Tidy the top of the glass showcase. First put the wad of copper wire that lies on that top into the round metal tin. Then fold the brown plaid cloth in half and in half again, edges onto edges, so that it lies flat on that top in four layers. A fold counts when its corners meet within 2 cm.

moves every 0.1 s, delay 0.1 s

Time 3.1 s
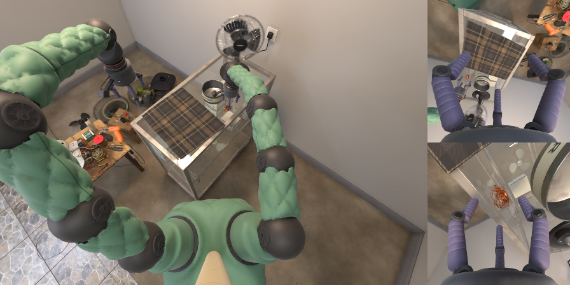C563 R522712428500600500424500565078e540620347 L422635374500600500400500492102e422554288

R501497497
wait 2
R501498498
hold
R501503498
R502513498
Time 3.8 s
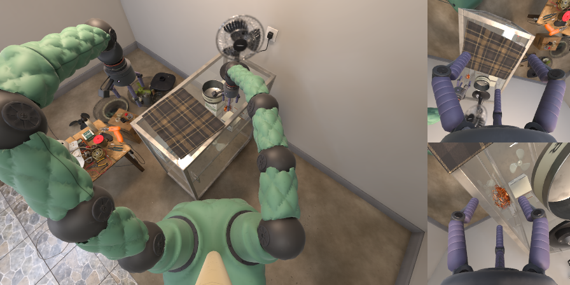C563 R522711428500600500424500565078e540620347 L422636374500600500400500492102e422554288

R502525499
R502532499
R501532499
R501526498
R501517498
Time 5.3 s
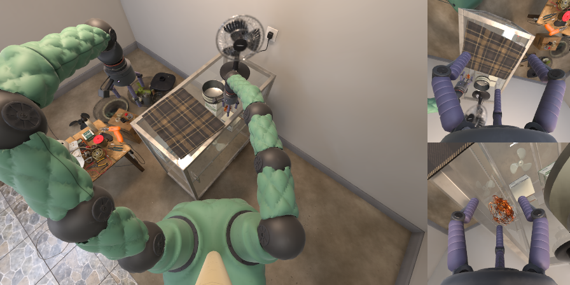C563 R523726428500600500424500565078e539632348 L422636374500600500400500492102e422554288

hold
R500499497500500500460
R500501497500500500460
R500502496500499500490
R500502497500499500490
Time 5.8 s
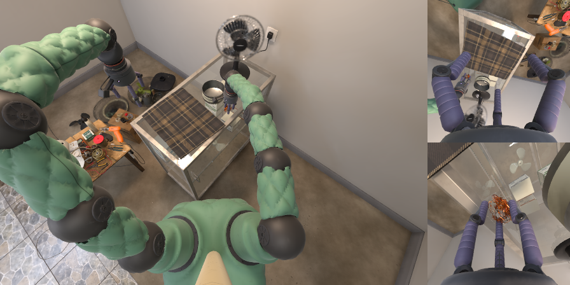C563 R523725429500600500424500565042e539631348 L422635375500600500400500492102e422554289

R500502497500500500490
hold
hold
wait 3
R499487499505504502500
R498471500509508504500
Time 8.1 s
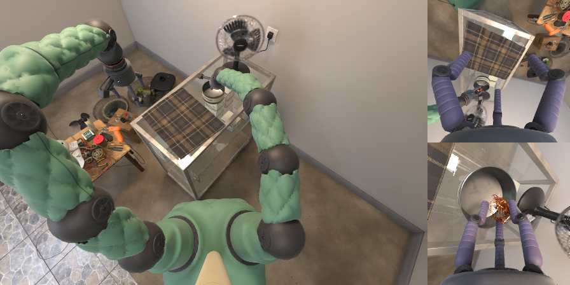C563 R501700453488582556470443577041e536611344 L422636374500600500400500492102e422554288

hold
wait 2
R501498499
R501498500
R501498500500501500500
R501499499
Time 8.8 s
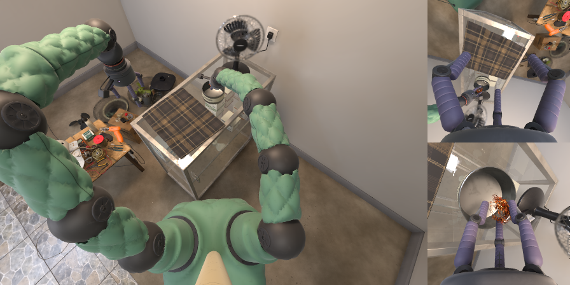C563 R501700453488582556470443576041e536611344 L422636374500600500400500492102e422554288

hold
hold
hold
R499510503
R498522508
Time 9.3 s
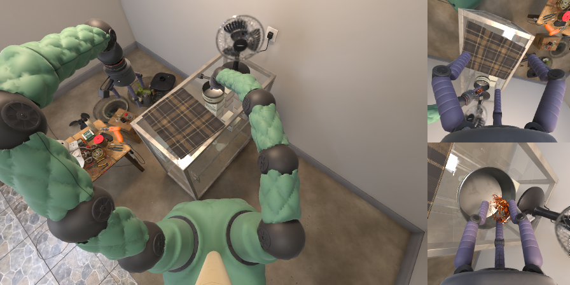C563 R500701454488582556471443577041e535613344 L422636374500600500400500492102e422554288

R497533511
R497536514
R497537514
R498535513
R499525508
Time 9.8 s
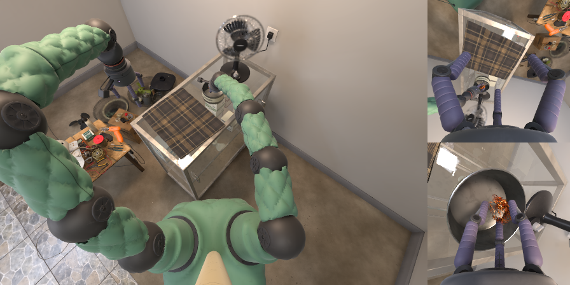C563 R499714459488582556471444577041e531628346 L422636374500600500400500492102e422554288

R500513503501500500517
hold
hold
hold
hold
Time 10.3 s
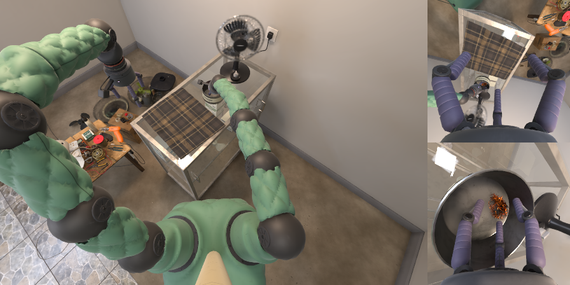C563 R499719461488582556471443577059e528640346 L422636374500600500400500492102e422554288

hold
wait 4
R501497495
hold
hold
hold
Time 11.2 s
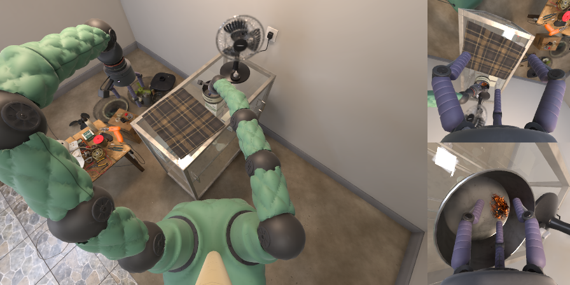C563 R499719461488582556471443577058e528639346 L422636374500600500400500492102e422554288

hold
hold
R503483492 L510517493500506500494
R504469487 L519536487500513500488
R504456484 L526552482500518500500
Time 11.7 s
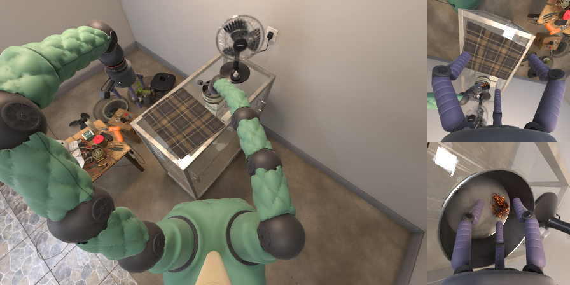C563 R499716459488582556471443577058e530632346 L424640373500600500400500497102e422554288

R505454481 L529556480501520500482
R505454481 L529558480501521500500
R505455480499499499503 L529559480500521500493
R506465468494496498500 L529559480500521500500
R508477454489493496505 L529559479500521500494
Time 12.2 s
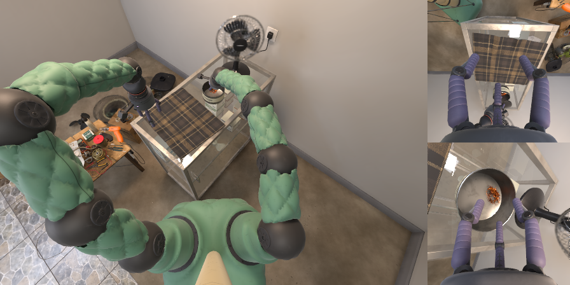C563 R500698452488582556469444577060e535610344 L435664366500600500403500526078e423556292

R510491443485491494500 L529559479501521500500
R511501437483490493500 L530558479501521500496
R512508435482489493500 L529558480501521500500
R512513435482489493504 L529558480500521500500
R512516436482489493500 L529559479500521500500
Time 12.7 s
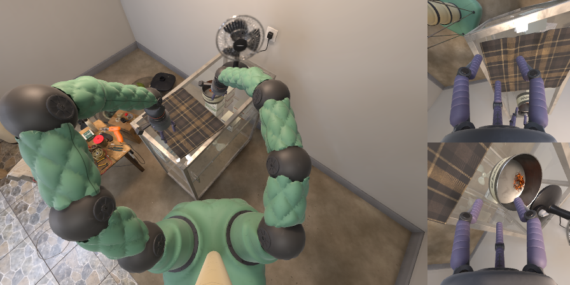C563 R504698429490593536455463581068e541596339 L446688359500600500415500552068e426564301

R511519437482489492500 L530559480500521499500
R511521437481489492500 L530558479500521499500
R511523438481489492500 L529555480501520499500
R511526440482489493500 L521539485501514500500
R510528444483489493500 L512521491501508500500
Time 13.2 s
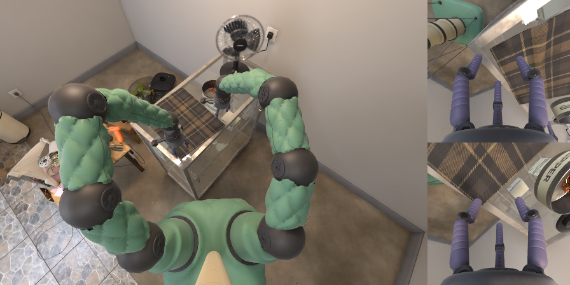C563 R508706407496599514441486580067e542592336 L457709352500600500431500572068e430573311

R508521460487492495500 L505507496
R504511477 L502501497
R502504490
hold
hold
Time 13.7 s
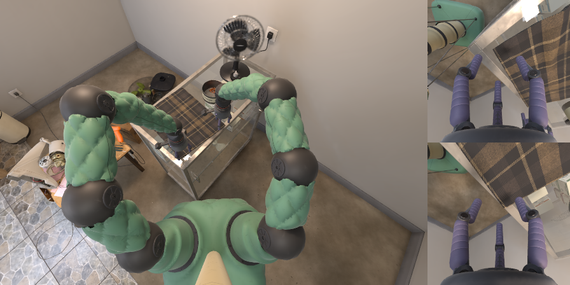C563 R510713395500600500434500575067e542594337 L459713351500600500434500576068e432577314

hold
hold
hold
R500499500
R499499501 L500497498
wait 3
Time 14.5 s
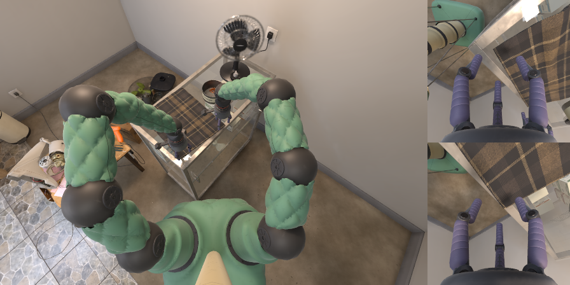C563 R510713396500600500434500575067e542594337 L459713350500600500434500575068e432577313

R500508500 L503508502
R499517501 L506517506500499500500
R499525501500499500500 L507526507
R499527501 L506529506
R500524500 L504526502
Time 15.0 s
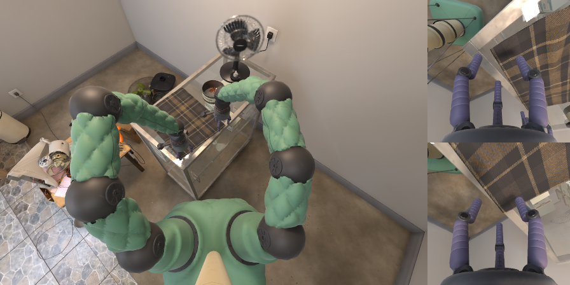C563 R510719396500600500434500575067e541598339 L460718352500600500434500575068e433580316

R500520499 L502520500
R500512499 L501512499
hold
hold
hold
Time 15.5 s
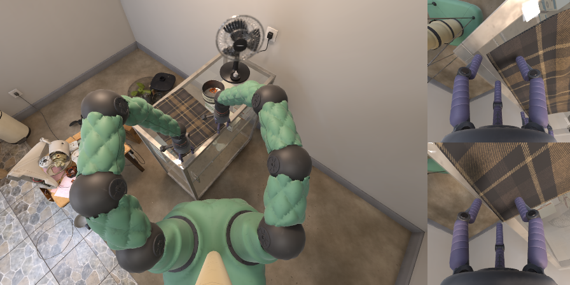C563 R509725397500600501434500575068e540603341 L461725353500600500434500575068e434587320

R503501495500498500500 L505501493500498500500
R505501493500497500500 L510500488500497500500
R507501490499496500500 L514500483499496500500
R508501489499495501500 L515500481500495500500
R509503488502495507500 L516503481504495504500
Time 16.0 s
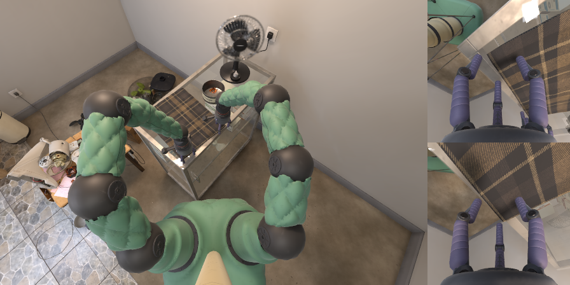C563 R511725396499600501431499573068e542602340 L463725350499600501431499573068e436587319

R508506488504495514500 L516505481509495509500
R508507488506495519500 L516507481513495514500e535510483
R507508488507495522497 L517508480515495515497e539514484
R507508490507496522500 L517510480514496515500e540517487
R507507491507496521500 L514507487515496514500e537517486
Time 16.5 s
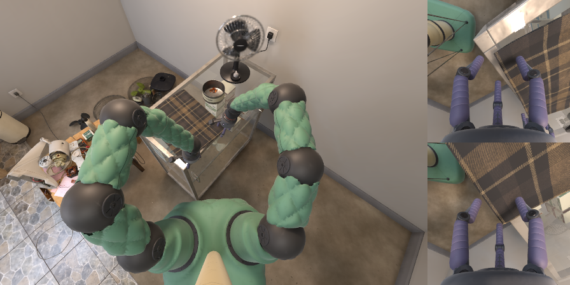C563 R513727392478597507429479567068e552600339 L469727344484598513428479566068e446588314

R505507494507497519496 L510506489513497513500
R502507496508498516500 L505506494513498513500
R499507498510500515496 L501506496512499513493
R498506499512501513500 L498505499512500514500
R498507499514503512500 L497506499512500514500
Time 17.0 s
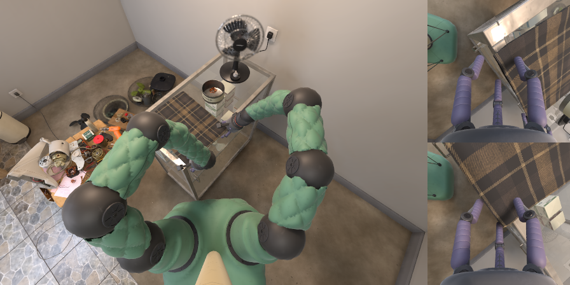C563 R514728391454587517435454561061e562602337 L472728342465589530433454558061e459594310

R497507500516503510495 L496506500512500514496
R496506501519504509500 L495506500512500514500
R496507501520505508495 L495506501512500514496
R496506501519505507500 L495505501511500513500
R497505501517505506490 L495504501510500512492
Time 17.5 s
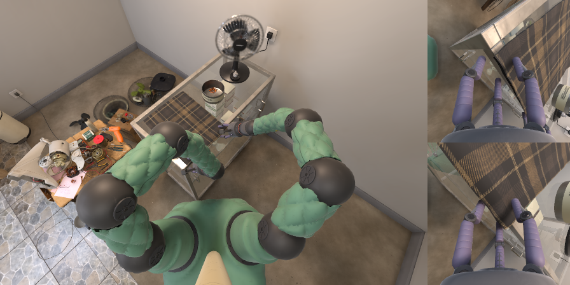C563 R512730393442571541448429548054e564613323 L470730343447571546446430546055e471605309

R499501500511504503490 L497500499507500508500
R501497497506503501490 L499497497503500504482
R502493496502501499490 L501492495
R503490495500500499490 L502490494499500500473
R502487496500500499490 L501490495
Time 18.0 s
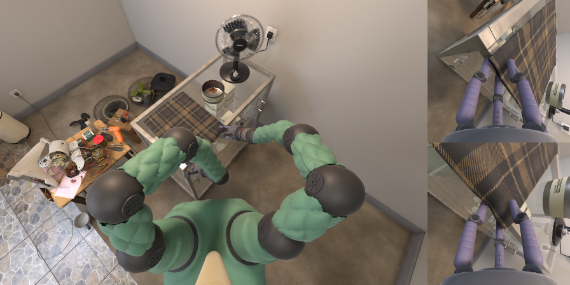C563 R513729392442564550452423542043e563617316 L470728343441563550452422541029e476608308

R500487497500500500490 L499491496499500499490
R498489499500500500490 L498492498499500499491
R498491500500500500490 L497493500499500499493
R498494501500500500490 L498495500499500499497
R498496500500500500491 L498496500
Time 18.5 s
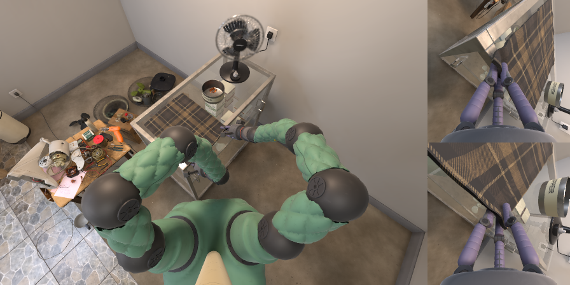C563 R513725392442564550452423542016e564613315 L471725342442564550451423542006e475605306

R498498499500500500493
hold
R499498499500500500497
hold
hold
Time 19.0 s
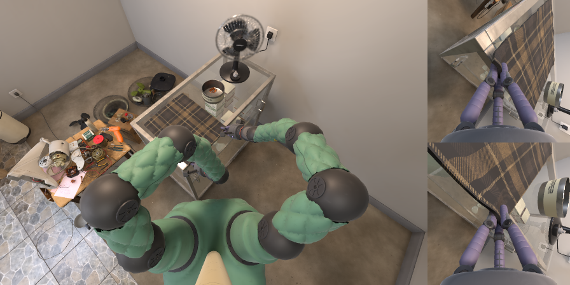C563 R513725392442564550452423542007e564613315 L470725342442565550451424542006e475604306

hold
hold
hold
L499499499
L498499499
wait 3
R498481499494499496500 L499481499496500495500
R498463499487498493500 L499463500491500489500
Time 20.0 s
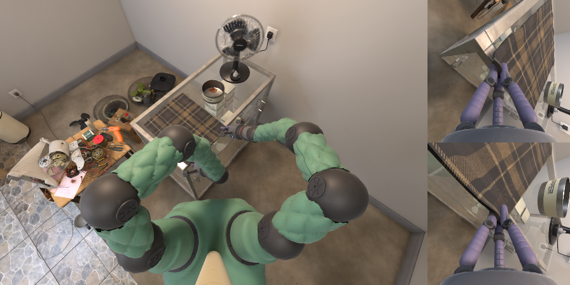C563 R513725392442564550452423542007e564613315 L470725342442565549451424542006e474604306

R498451500484497491500e501440520 L498452500488500486500
R498451499484497491500e501441521 L497453499487500485500
R499455500485497491500e500446520 L498456499488500486500
R499457501485497491500e498451520 L499457500489500487500
R499456501485497491500e495457516 L499456500489499487500
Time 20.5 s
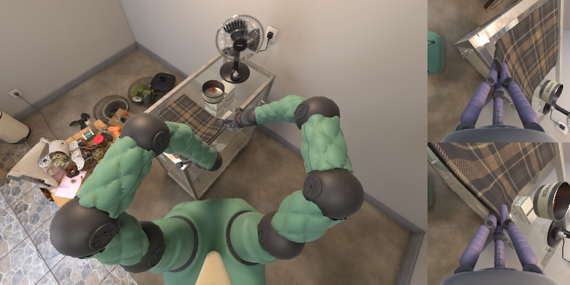C563 R513708392448578533442439554007e565593321 L470708343455581539439441553005e463583301

R499455500484497491500 L499455499488499486500
R499451499482497490500 L498450500486500485500
R499446500480496488500 L496445501485500483500
R495443505478496487500 L491442506484500481500
R489443512477496486500 L485443512483500480500
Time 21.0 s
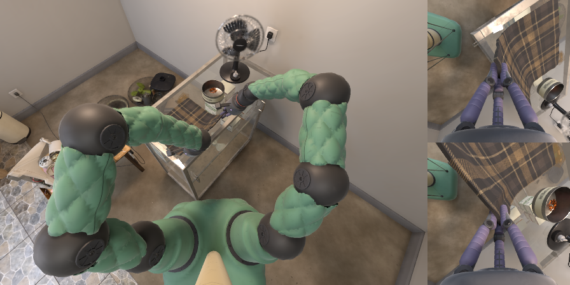C563 R511687393458590509432462563007e560576324 L469687343475594521428467562005e445562290

R479456520479497484500 L476456520483500480500
R470474527481497483500 L469474527483500481500
R463493531486498482500 L463493532486500484500
R459509533493499481500 L459509535491500489500
R458521532501499482500 L459521534
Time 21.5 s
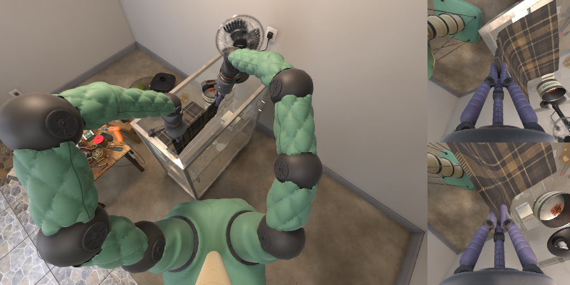C563 R500678404479597486425493566007e542587335 L457678354498600501424498565005e432559292

R460530529507500484500 L461530531499500498505
R463535527510500487500 L464535528
R466540526512500489500 L467540527
R469543525511500491500 L470542526
R472543523508500494500 L473542523
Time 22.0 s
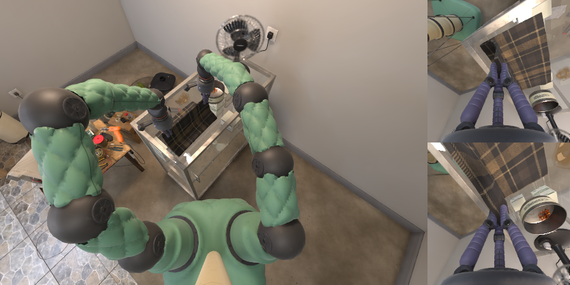C563 R485692416497600496424500565007e523605341 L443692366501600499424501565005e426570305

R475540520 L476539520
R483528513 L483528514
hold
L498505502
hold
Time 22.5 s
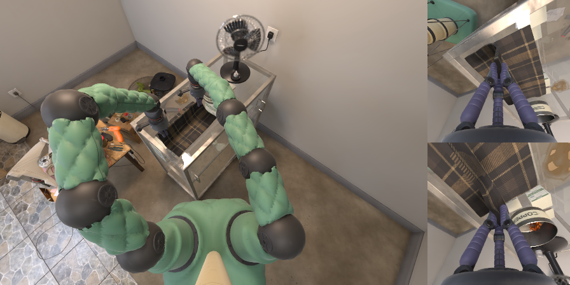C563 R479703421500600500424500565007e515622342 L436703371500600500424500565005e424578311

hold
hold
hold
hold
R503499497
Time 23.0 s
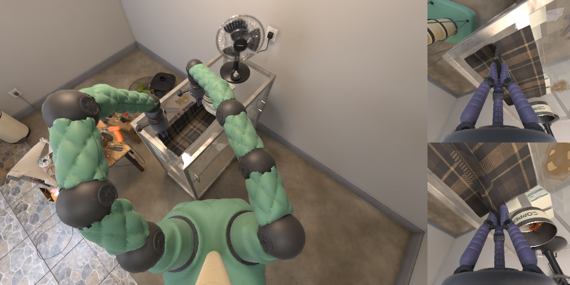C563 R478703421500600500424500565007e515622343 L436703371500600500424500565005e423578311

R504499496 L503497499
hold
R504498497
hold
hold
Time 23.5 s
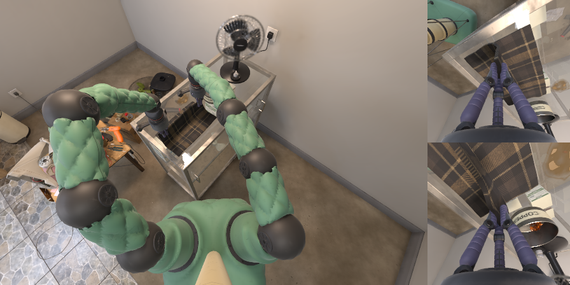C563 R479703421500600500424500565007e515622343 L436703371500600500424500565005e423578312

hold
hold
hold
hold
hold
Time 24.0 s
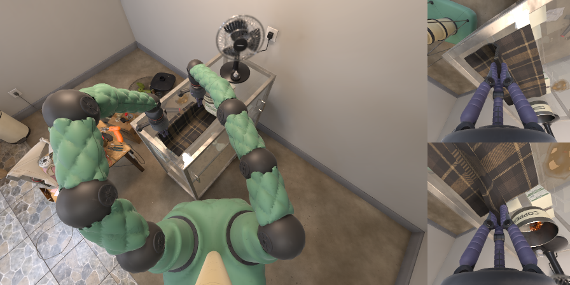C563 R479703421500600500424500565007e515621343 L436703371500600500424500565005e423578312

hold
hold
hold
R498509506504500501500 L497509508
R494520514507501503500 L493520516500501500500
R492530519511501504500 L490530522
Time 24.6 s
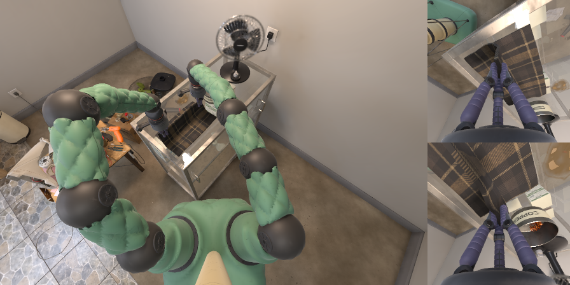C563 R479705422499600502424498565007e515624343 L436704373500600500424500565005e423581314

R492535521513501505500 L489535524
R493537518513501505500 L491537522
R494536513511500505525 L493536517501501500526
R496525508508500503500 L496525510
R499511504505500502540 L498512505501501501540
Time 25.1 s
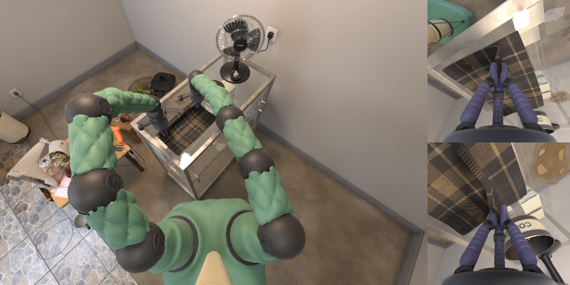C563 R475719430494598517425484565007e514633343 L432719381501600499425501566006e422594322

R501500501502500501540 L499501501501500501540
R502495498501500501540 L501497499500500501540
R502495497500500500532 L501495499500500500529
R501495497 L501494499
R501496497
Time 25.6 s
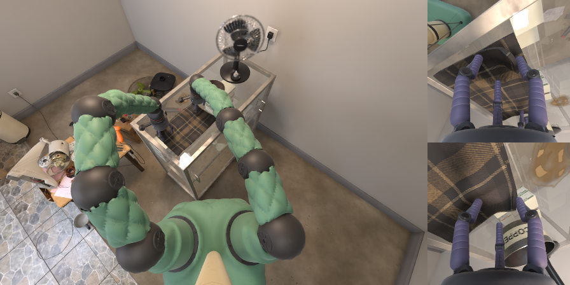C563 R475720431492598519426481564069e515633343 L431720382500600500425500566068e422595323

hold
hold
hold
hold
R502485498 L501485499
R502471498499500500500 L501472499
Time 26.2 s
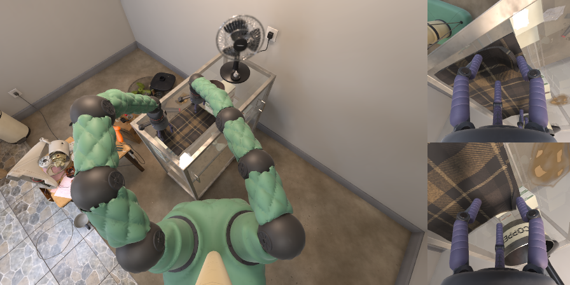C563 R475720431493598519425482564069e515632343 L431720382500600500425500566068e422594322

R501460498498500500500 L501461499
R501458495497500499500 L501458499501499500500
R501467484497498499500 L499466497500496500500
R502476473497496498500 L496476497500493500500
R502484462497494498500 L493485496499490500500
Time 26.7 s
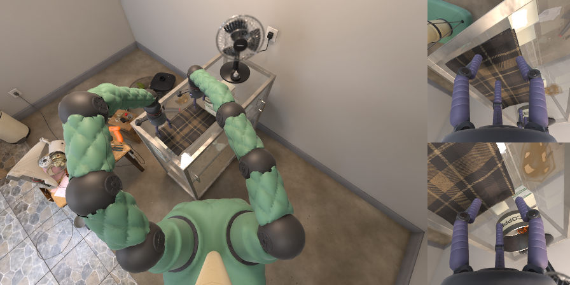C563 R475707429493598517425484564069e516620342 L431706382500600500424500565068e422585317

R500489452497493498500 L490492494500487500500
R495492441497491498500 L487499493500484500500
R488495432497489498500 L485508492500482500500
R484498428496488498500 L485514493500480500500
R480501427496488498500e494465482 L487518494500479500500
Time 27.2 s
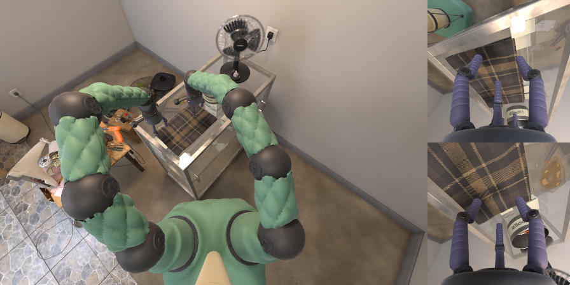C563 R473704411495599513418488557069e519603337 L427705380500600500414500551068e420584316

R477503428495488498500 L490521495500479500500
R474505429495488497500 L494518496500483501500
R472506430495488497500 L497512497500489501500
R469508431496488497500 L499504498
R467511433496488498500
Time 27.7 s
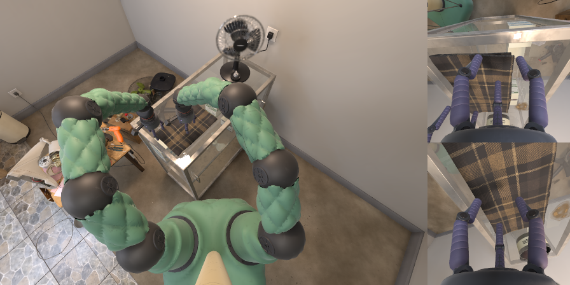C563 R462706381497600506409495541069e513590328 L422713379500600500404500526068e418590317

R463514437496489498500
R458518442496489498500
R463517455496490498500
R475511472
hold
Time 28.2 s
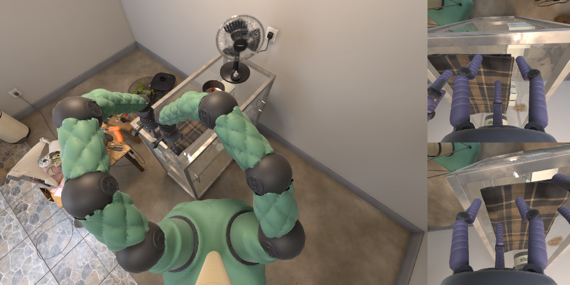C563 R448712360500600502404499528069e502591322 L422713379500600500403500525068e418590317

hold
hold
R501499498
hold
hold
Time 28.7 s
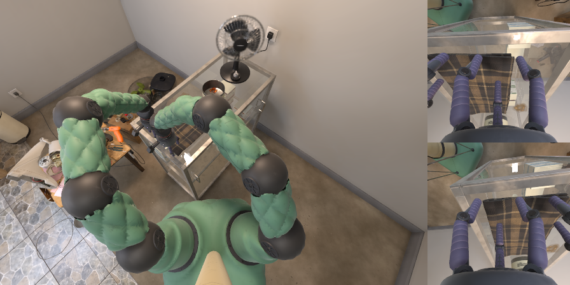C563 R445713357500600500403500525069e499592321 L422713379500600500403500526068e418590317

hold
R501498500
hold
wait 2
R503506503500499500500 L504506500500499500500
R505513506500498500500 L506514501501498500500
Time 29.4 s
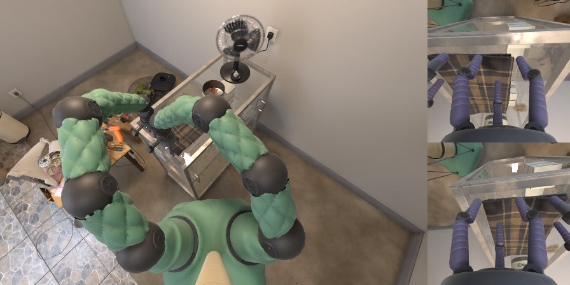C563 R445713357500600500403500525069e499593321 L422713379500600500403500526068e418590317

R505520507500497500500 L506521501501497500500
R504523506500497500500 L505523501501497500500
R503522502 L503521500
R501518499 L501518498
R497512494502499499500 L496511493501499499500
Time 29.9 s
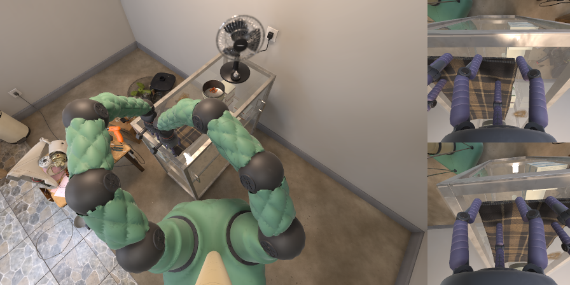C563 R446722359500600500403500522069e499599324 L424722380500600500403500522068e418595320

R493506488503499498500 L491506488502499498500
R489502483 L488502483502499498500
R487501481502499498500 L486501480502498498500
R487502481505499496500 L486502480505498496500
R487504482508498493497 L487504480508499493497
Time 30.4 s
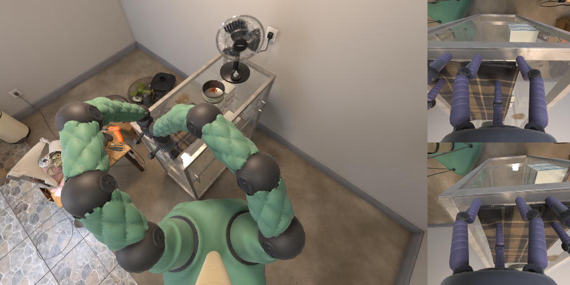C563 R442724354503600504402503521069e493601321 L419725374503600504402503521068e413595317

R488505482512498489500 L487505481512499489500
R488506483515498487504 L488506481515499487505
R490506485515499487500 L489505484515499487500
R492505488514499489500 L490505486513499489510
R494505490511499491510 L491504489511499491500
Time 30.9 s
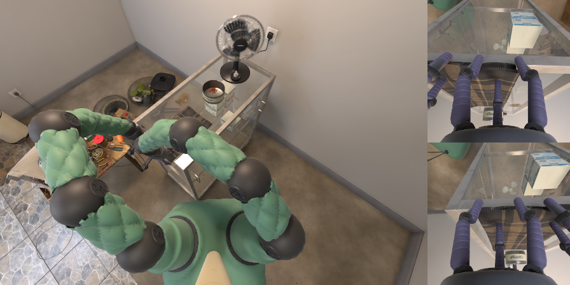C563 R437727348519596522403515520064e482605311 L415727368520596522403515521064e403593309

R496504492510499492500 L492504491510499492497
R498504495511500491497 L495504493510499491500
R500505497513500490500 L498504497512499490493
R502505500515500488490 L501503500515499488485
R503503502517500486500 L503503502517500486500
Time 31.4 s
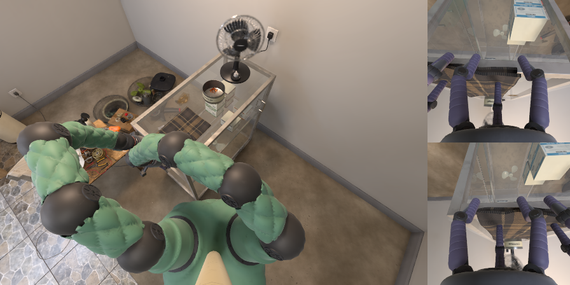C563 R436729346530589535405523523073e476610305 L413729366530589534405524522074e398597304

R505503503518500485486 L504503504519500485484
R506505503519500484500 L505504504520500484500
R505505503518500485497 L504505504519500485497
R505503503514500488500 L504503504514500489500
R504501501509500492490 L503501502509499493490
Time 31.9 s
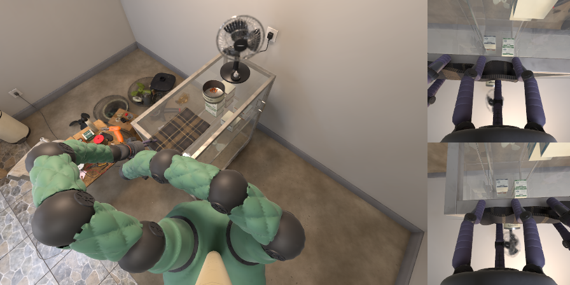C563 R437730349547570555412536530053e468623299 L414730368547569555412537530054e396608297

R502496500504500496490 L502496500504499497490
R500493497501500499490 L500493497501500499490
R499490495500500500490 L499490495500500500490
R498488494499500501490 L498488494499500500490
R499487496499500500490 L500488496499500500490
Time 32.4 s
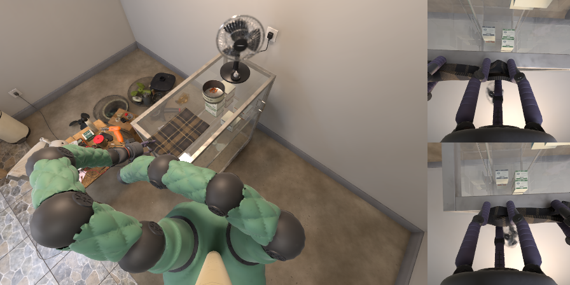C563 R437728348550564558414539532032e465627295 L414728368550563559413539532033e395611294

R500487499500500501490 L501488498499500501490
R502490500500500500490 L503490500500500501490
R503492501500500500491 L503492501500500500490
R503495500500500500492 L502494500500500500492
R503497499500500500493 L501496500500500500493
